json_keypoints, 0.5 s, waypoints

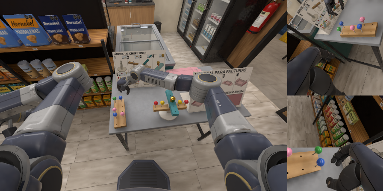R 574 134 963, 0 1 -100, 52 85 0, 35, tips 15 22 124, 23 72 125, 7 72 125, -10 40 66, -22 39 59. L 335 439 1021, -1 0 -100, -84 55 1, 96, tips 15 12 123, 21 -106 124, 4 -106 125, -13 -107 122, -28 -104 102. Base. Head 0 52. Camera 110 2 1518, 61 0 -79, 0 -100 0
{"right": {"points": [573.6, 133.1, 1082.7, 559.2, 110.3, 962.6, 588.0, 157.1, 962.9], "thumb": [14.8, 21.8, 124.1], "index": [23.3, 71.7, 125.3], "middle": [6.5, 71.9, 124.9], "ring": [-10.2, 39.9, 65.7], "little": [-21.8, 39.0, 59.2]}, "left": {"points": [335.9, 438.7, 1140.7, 286.7, 470.7, 1021.0, 383.6, 406.9, 1020.4], "thumb": [15.1, 12.0, 123.1], "index": [21.1, -105.7, 124.2], "middle": [4.0, -106.2, 125.3], "ring": [-12.6, -106.9, 121.5], "little": [-28.2, -104.4, 102.2]}, "base": [0.0, 0.0, 0.000], "head": [0.001, 0.908]}

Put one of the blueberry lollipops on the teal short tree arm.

{"right": {"points": [574.3, 174.3, 1057.5, 558.8, 151.8, 937.4, 589.9, 197.4, 937.5], "thumb": [15.0, 22.3, 124.1], "middle": [6.5, 72.0, 124.9], "ring": [-10.3, 39.8, 65.8], "little": [-21.5, 39.0, 59.1]}, "left": {"points": [336.0, 438.9, 1140.6, 286.8, 470.8, 1020.9, 383.6, 407.0, 1020.3], "thumb": [15.0, 12.0, 123.1]}, "base": [-0.1, -0.1, 0.000]}
